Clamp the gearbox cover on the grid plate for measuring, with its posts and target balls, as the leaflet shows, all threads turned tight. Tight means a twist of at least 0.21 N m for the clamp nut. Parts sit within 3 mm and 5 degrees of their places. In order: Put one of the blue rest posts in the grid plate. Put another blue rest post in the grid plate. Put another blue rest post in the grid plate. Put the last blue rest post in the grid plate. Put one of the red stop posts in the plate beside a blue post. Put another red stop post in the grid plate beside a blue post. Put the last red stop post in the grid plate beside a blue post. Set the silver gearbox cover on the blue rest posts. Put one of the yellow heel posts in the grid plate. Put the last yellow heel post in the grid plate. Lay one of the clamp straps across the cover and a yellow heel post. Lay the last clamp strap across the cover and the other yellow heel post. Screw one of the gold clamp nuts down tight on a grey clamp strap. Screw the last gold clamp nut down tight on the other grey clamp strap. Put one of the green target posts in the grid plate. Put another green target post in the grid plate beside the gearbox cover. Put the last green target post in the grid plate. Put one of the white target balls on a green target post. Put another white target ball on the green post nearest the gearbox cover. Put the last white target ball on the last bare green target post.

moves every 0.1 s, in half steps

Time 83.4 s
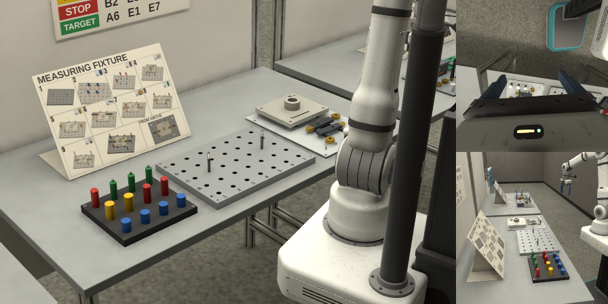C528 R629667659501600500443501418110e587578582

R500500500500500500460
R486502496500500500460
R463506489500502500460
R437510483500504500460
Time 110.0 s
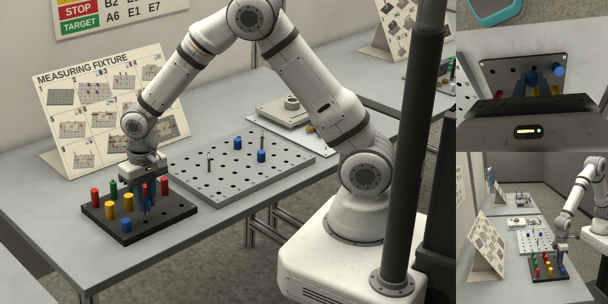C528 R453721593500600500424500435023e516598576

R535450568
R545464586
R550478595
R551488599
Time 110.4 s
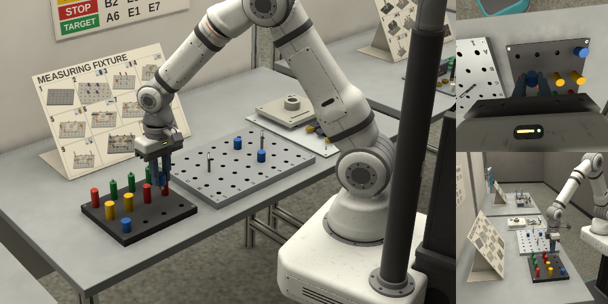C528 R462714610500600500424500435023e524593582

R551494599500500500500
R551498599
R551502599
R549506600
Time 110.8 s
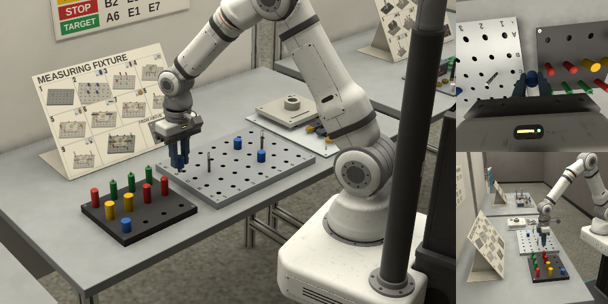C528 R473714631500600499424499435023e529593592

R549508600
R551510599
R551514599
R551520597
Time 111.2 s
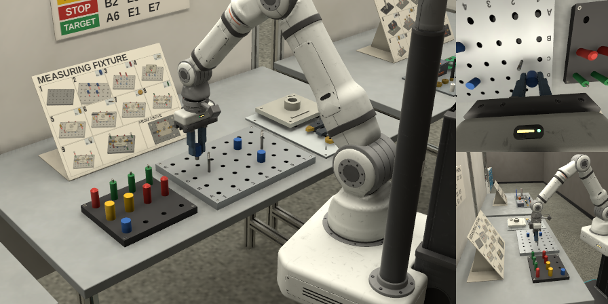C528 R483717651500600499424499435023e533595602

R544524589
R540528577
R529530558
R521530537
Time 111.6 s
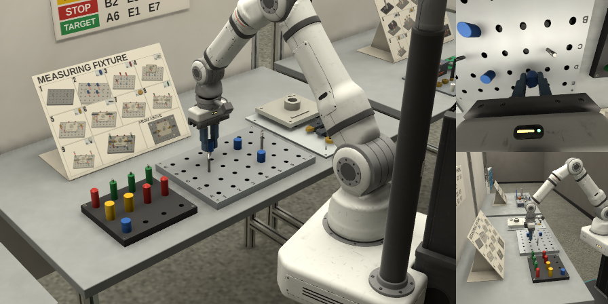C528 R490723665500600499424500435023e534600612

R510520518
hold
hold
hold
hold
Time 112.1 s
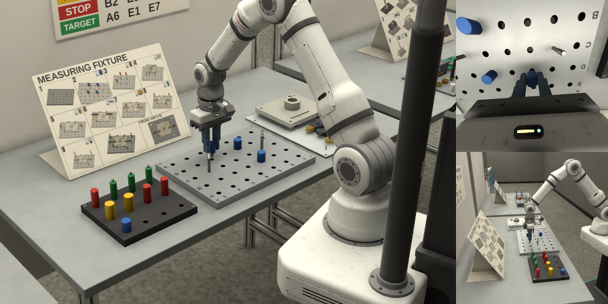C528 R491725667500600500424500435023e534602614

R500506500
R500512500
R500516500
R500518500
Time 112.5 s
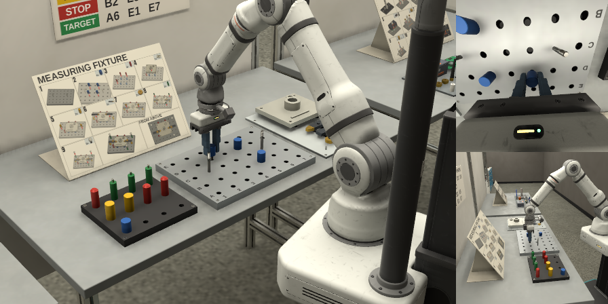C528 R491727667500600500424500435023e533603615

R500522500
R500524500
R500516500
hold
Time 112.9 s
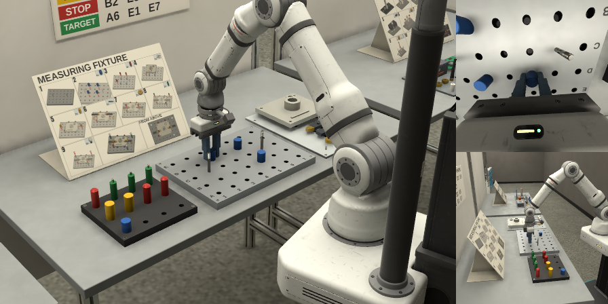C528 R491731667500600500424500435023e532605617

hold
R500502500500500500513
hold
hold
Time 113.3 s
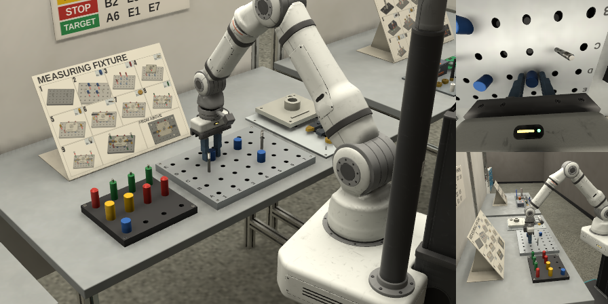C528 R491731667500600500424500435036e532605617

hold
hold
R500500500
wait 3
R500466500
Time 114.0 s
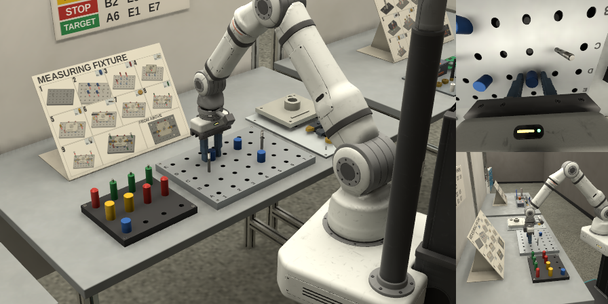C528 R491731667500600500424500435036e531605617

R499432496500500500503
R491416484
R480426464
R464444440
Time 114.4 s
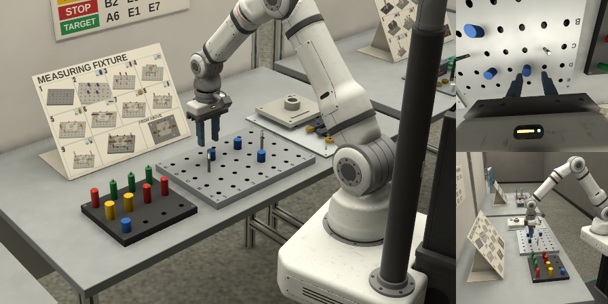C528 R488715662500600500424500435039e535598610

R452458419
R446474406
R445484402
R444494400
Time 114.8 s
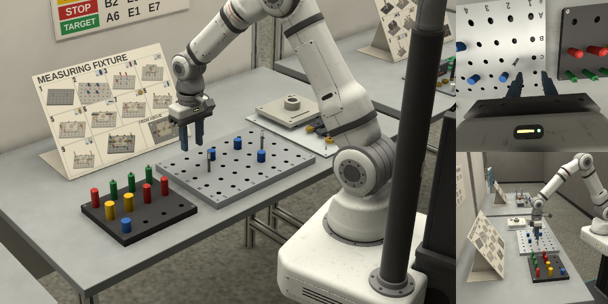C528 R479711646500600500424500435039e533593598

R442498401
R443504403
R443506403
R445510402
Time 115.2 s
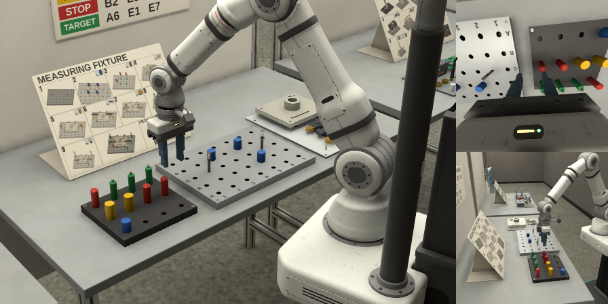C528 R466711623500600500424500435039e529592589

R445512402
R443514403
R443516403
R443518403
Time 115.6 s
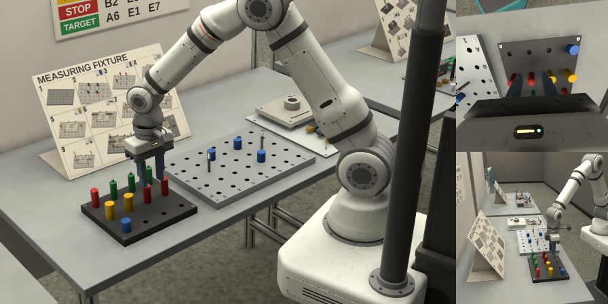C528 R455714606500600500424500435039e522594581

R445522404
R448522412
R455522422
R466522440
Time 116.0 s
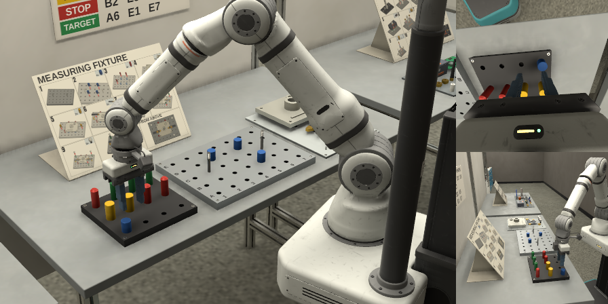C528 R444719586500600500424500435039e514599574

R476522458
R486514477
hold
hold
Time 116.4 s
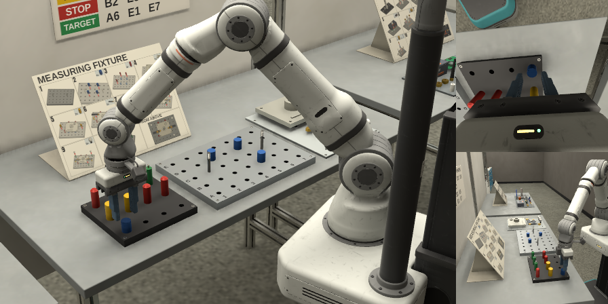C528 R441721581500600500424500435039e511601571

hold
R500518500
R500536500
R502548499
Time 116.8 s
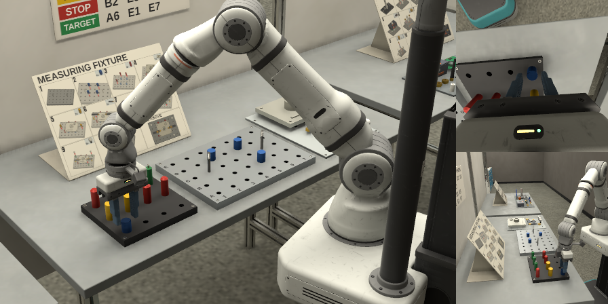C528 R441726581500600500424500435039e509603571

R500544500
R500528500
hold
hold
R502498499500500500461
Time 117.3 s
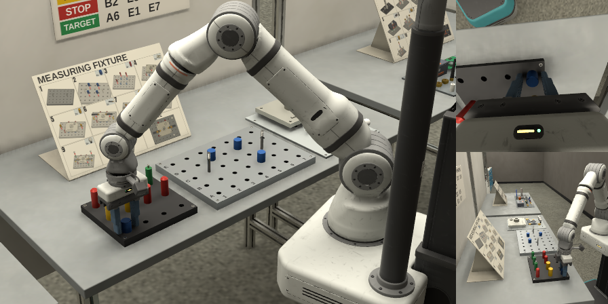C528 R442731581500600500424500435039e506606572

hold
hold
hold
hold
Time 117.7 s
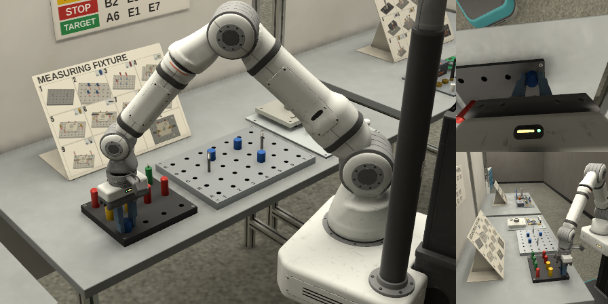C528 R442731581500600500424500435023e506606572

hold
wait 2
R500474500
R503448503
R518432517
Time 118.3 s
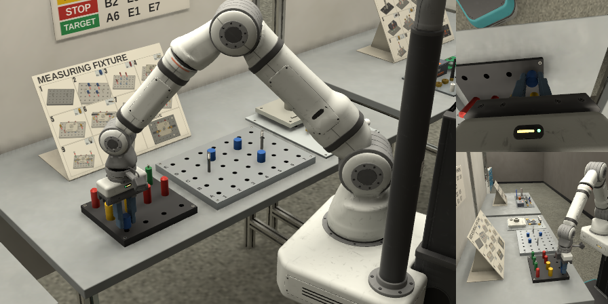C528 R442726582500600500424500435023e508603572

R537438536
R558454561
R576470576
R584484582
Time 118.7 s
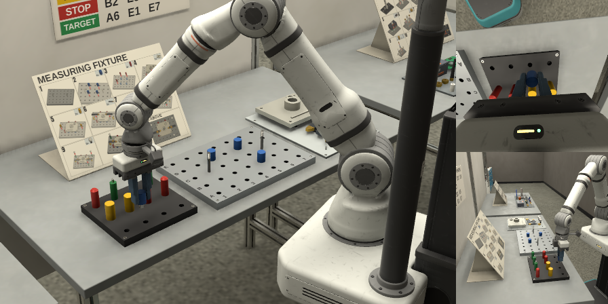C528 R452716592499600499424499435023e519595576

R584492584
R584498584
R584502584
R584506584
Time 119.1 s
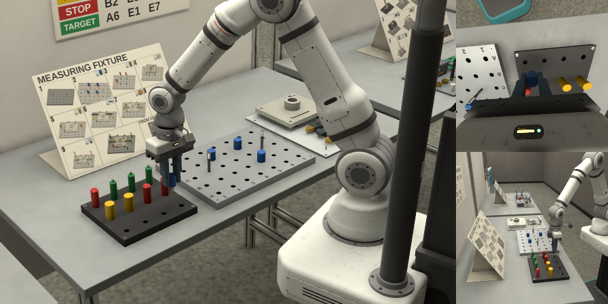C528 R470715610499600499424499435023e529590583

R584510584
R582510585
R582512585
R584516584
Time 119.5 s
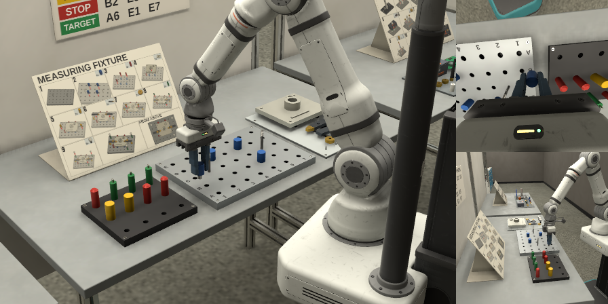C528 R484717625500600499424499435023e536589591

R582518585
R576520578
R567522569
R553522552
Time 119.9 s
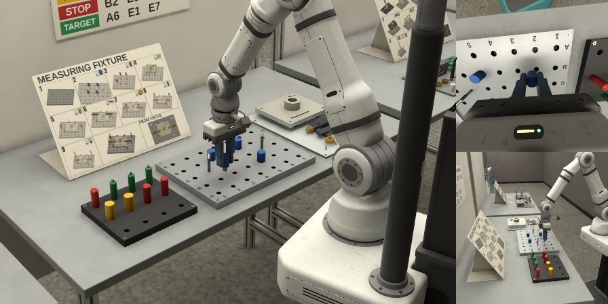C528 R501721641500600499424499435023e541590600

R538520538
R519514521
R507506508
hold
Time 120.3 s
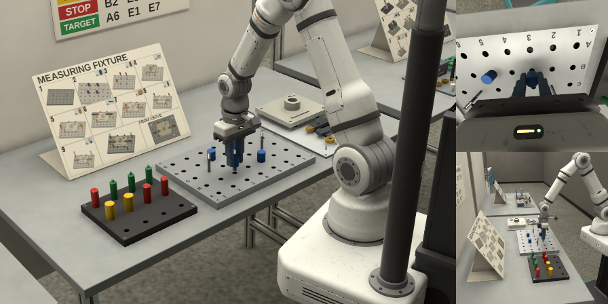C528 R507725648500600500424500435023e542592604

hold
R500506500
R501512502
R501516502
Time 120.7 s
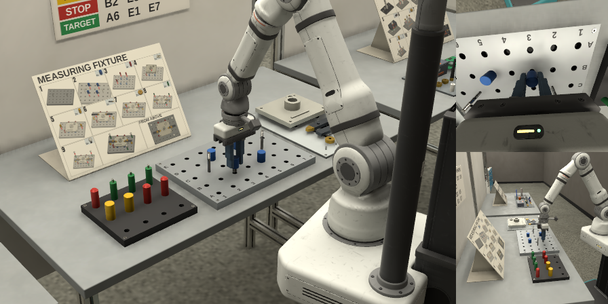C528 R508726648500600500424500435023e542592605

R500518500
R500522500
R501528502
R501518502
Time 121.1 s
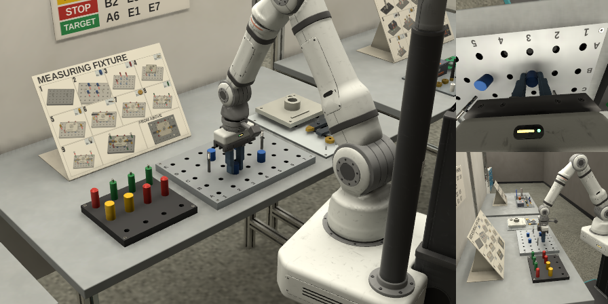C528 R508731648500600500424500435023e540595607

hold
hold
R501504502500500500513
hold
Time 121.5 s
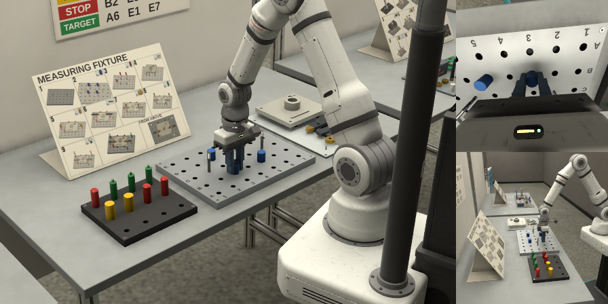C528 R508731648500600500424500435027e540595608

hold
hold
hold
hold
hold
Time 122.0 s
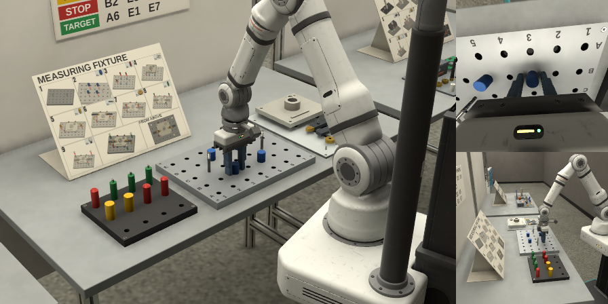C528 R508731648500600500424500435036e539595608

R500466500
R497432499
R484416489
R463426478
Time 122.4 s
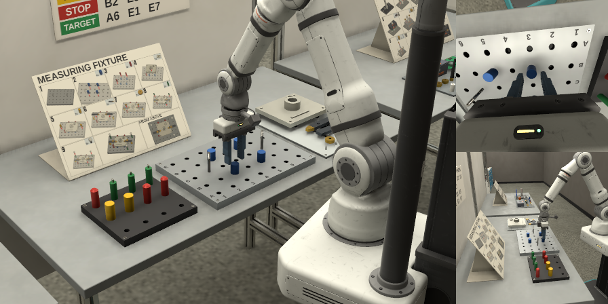C528 R507720647500600500424500435036e544590602

R436444464
R417460453
R406476444
R402488444
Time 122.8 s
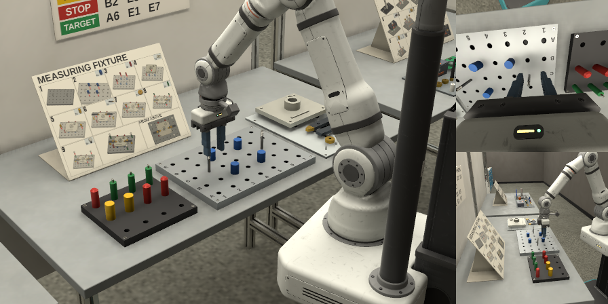C528 R491711639500600500424500435036e541588594

R399500443
R402506444
R409512448
R420516455
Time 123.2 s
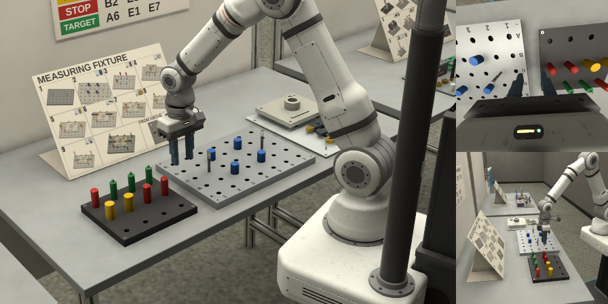C528 R471712627501600500424500435036e530592590

R438522464
R456522474
R477514487
hold
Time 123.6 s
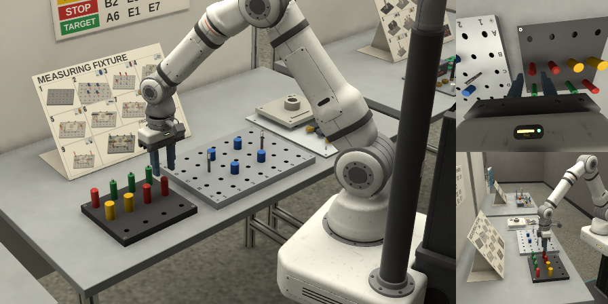C528 R461716622500600500424500435036e523596589

hold
hold
hold
R502514499
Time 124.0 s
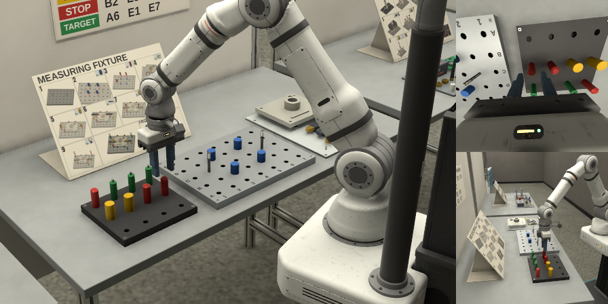C528 R461716621500600500424500435036e523596589

R503528501
R501538502
R500536500
R502534499
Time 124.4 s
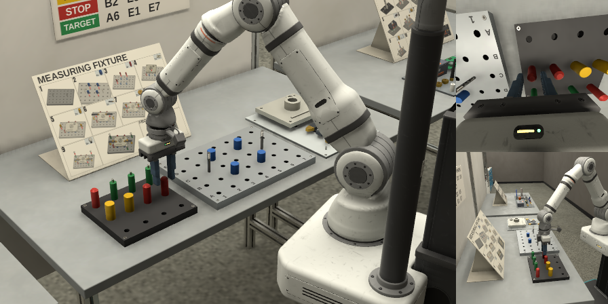C528 R461723622500600500424500435036e520598591

R500532500
R500522500
hold
hold
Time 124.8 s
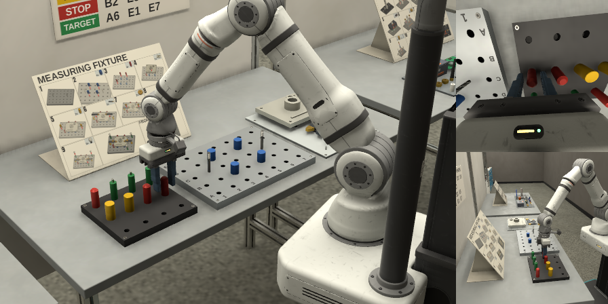C528 R461727621500600500424500435036e518601592

R500498500500500500464
hold
hold
hold
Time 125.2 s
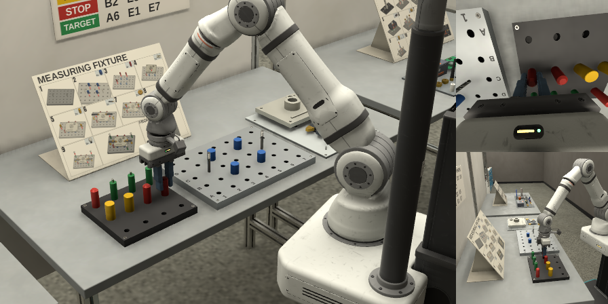C528 R461727622500600500424500435020e518601592

hold
hold
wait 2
R500472500
R504446501
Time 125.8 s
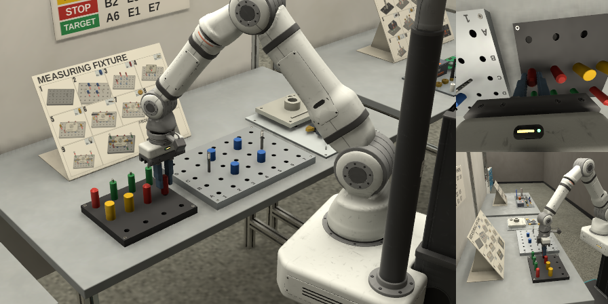C528 R461724622500600500424500435019e518600592

R522432510
R545438521
R569454536
R591474546
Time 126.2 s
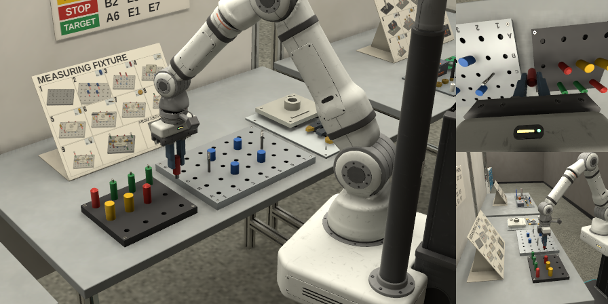C528 R472713627500600500424499435019e529592590

R601494551
R601506551
R593518545
R580528539
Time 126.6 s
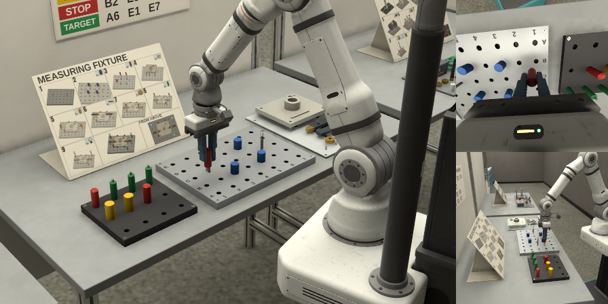C528 R492715637500600499424499435019e539589594

R557536527
R535536516
R515524508
hold
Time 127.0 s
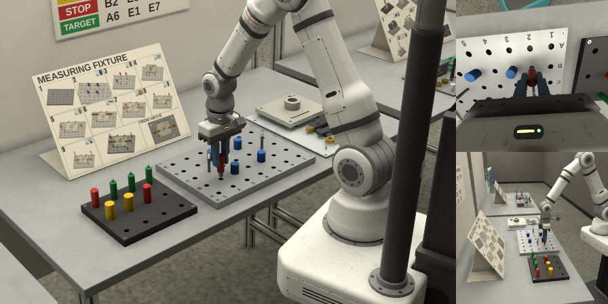C528 R498721640500600500424500435019e540590598

hold
hold
R500506500
R500512500
R500516500
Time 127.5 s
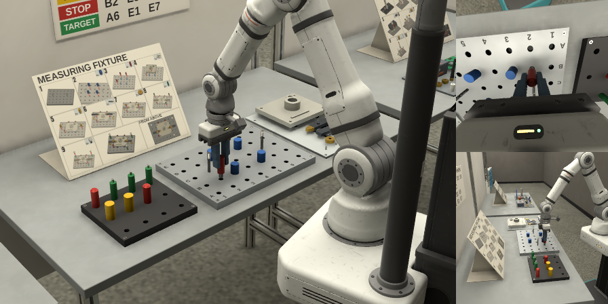C528 R498722640500600500424500435019e539591599

R500518500
R500522500
R500526500
R500518500
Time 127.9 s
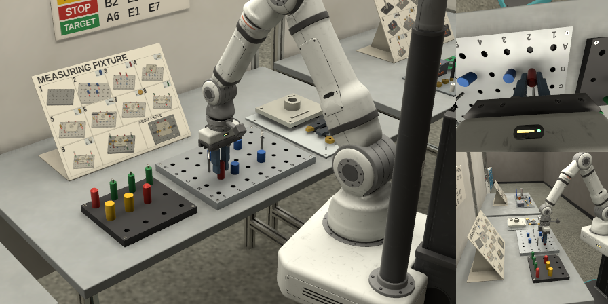C528 R498726640500600500424500435019e537593601

hold
hold
R500504500500500500513
hold
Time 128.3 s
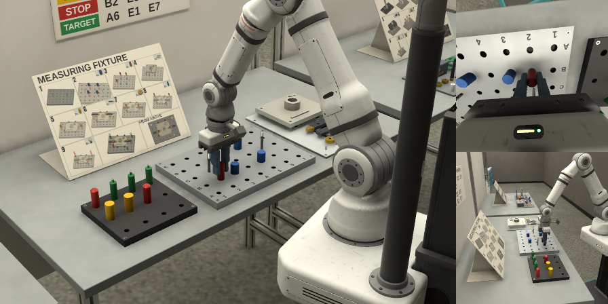C528 R498727640500600500424500435019e536593601

hold
hold
hold
hold
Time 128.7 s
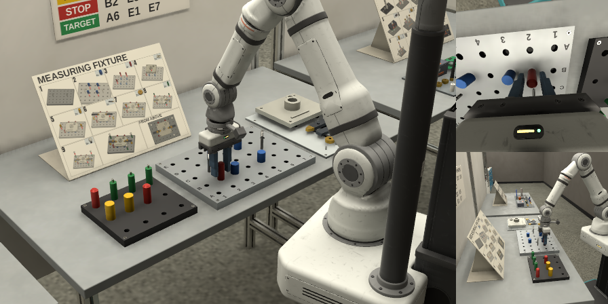C528 R498727640500600500424500435032e536593602

hold
R500458500
R497420499500500500503
R484406489
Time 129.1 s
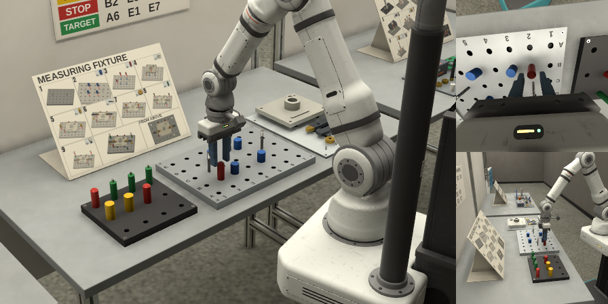C528 R497717640500600500424500435032e540590598

R463422476
R431444464
R412464449
R400482440
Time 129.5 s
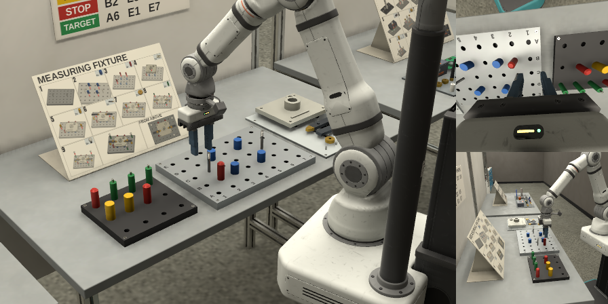C528 R483707631500600500424500435035e540587590

R396496439
R397508441
R399516443
R407526446
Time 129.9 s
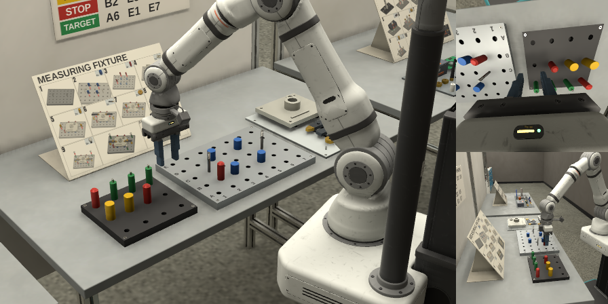C528 R462708619500600500424501435035e529591587

R419532453
R443538466
R463538478
R484526490
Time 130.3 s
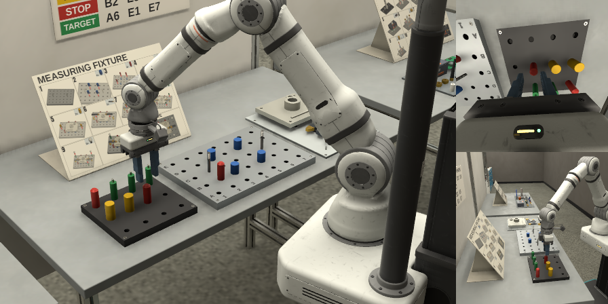C528 R451716613500600500424500435035e518598585

hold
R500500500
hold
R500502500
R500514500
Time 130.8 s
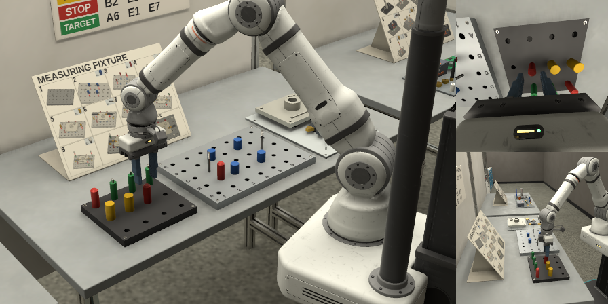C528 R451716613500600500424500435035e518598586

R501526497
R499534498
R500536500
R501536502
